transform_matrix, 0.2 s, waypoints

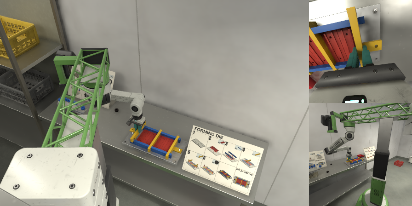R 486 -187 84, -1 0 -100, 45 89 0, 16. Base. Camera -844 -316 1475, 76 1 -65, 0 -100 -1
matrix: -0.891 0.454 -0.006 0.486 0.454 0.891 0.004 -0.187 0.007 0.001 -1.000 0.084; gripper: 0.016
base: 0.000 0.000 0.000

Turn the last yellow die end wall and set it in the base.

matrix: -0.891 0.454 -0.006 0.486 0.454 0.891 0.004 -0.186 0.008 0.001 -1.000 0.081; gripper: 0.000
